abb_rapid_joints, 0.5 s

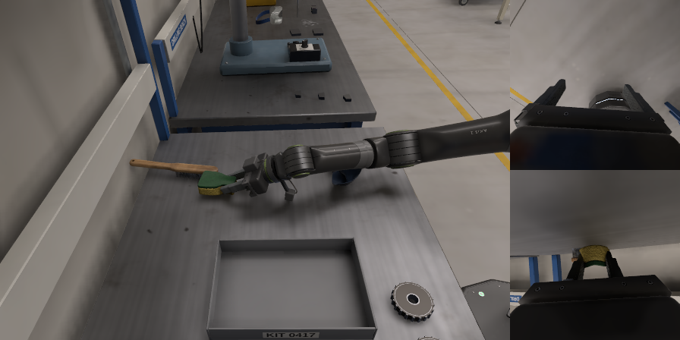R joints 35 58 51 10 -49 -137, 616 -804 930, 49 -73 -47, 83 56 0, 36. L joints 44 9 54 10 -97 5, 641 234 685, 0 0 -100, 0 -100 0, 110. Torso joints 614. Camera 1010 -242 1547, -50 -57 -65, -72 69 -5
T_ROB_R: MoveAbsJ [35.5,58.3,51.0,9.9,-49.2,-136.8], vmax, fine, tool0;
T_ROB_R: g_MoveTo 36.3;
T_ROB_L: MoveAbsJ [43.9,8.6,54.1,10.2,-96.8,5.3], vmax, fine, tool0;
T_ROB_L: g_MoveTo 110.0;
Set_torso [613.8];

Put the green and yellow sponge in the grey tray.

T_ROB_R: MoveAbsJ [36.3,58.5,51.8,11.2,-51.3,-138.5], vmax, fine, tool0;
T_ROB_R: g_MoveTo 34.4;
